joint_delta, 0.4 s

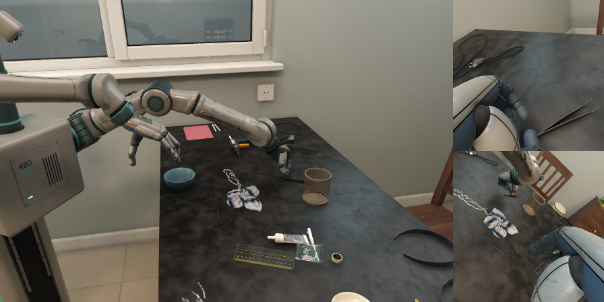R joints 152 16 66 108 -46 -58 64, 416 120 223, 0 0 -100, 82 58 0, 93, tips 15 -10 122, 21 103 119, 4 105 123, -13 105 119, -28 101 98. L joints 120 15 -16 54 -20 -48 111, 690 517 33, 32 -4 -94, 1 -100 5, 2, tips 17 -32 104, 18 -63 104, 6 -37 87, -9 -31 79, -19 -32 71. Torso joints 617. Camera 890 -504 596, -36 83 -42, 92 39 -2

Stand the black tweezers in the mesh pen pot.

L414530560334560330440501t500501500i500501500m500500500r500500500l500500501
